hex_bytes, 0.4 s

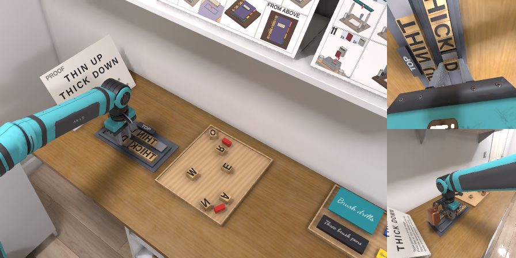R -251 1100 935, 0 100 0, -59 0 -81, 33. Base. Camera 1137, 0 75 67, 100 -1 0

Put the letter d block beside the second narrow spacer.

80E7FB844800800800BDF800800800
